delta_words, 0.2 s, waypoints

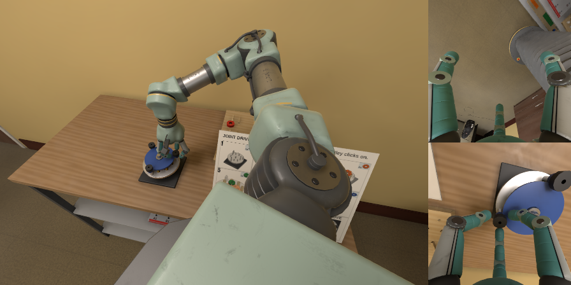R -142 532 428, 0 100 0, -86 0 50, 34, tips 0 -25 147, 22 13 147, -22 12 147. L -426 249 -158, 0 100 0, 53 0 85, 142, tips 0 82 147, 71 -41 147, -71 -41 147. Base. Head -58 48. Camera 633, 0 74 67, 100 0 0

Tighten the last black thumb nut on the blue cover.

R down 1 away 1 open 1t500500500i501500500m500500500 L right 0 tipaway 0 B500500500 E500500
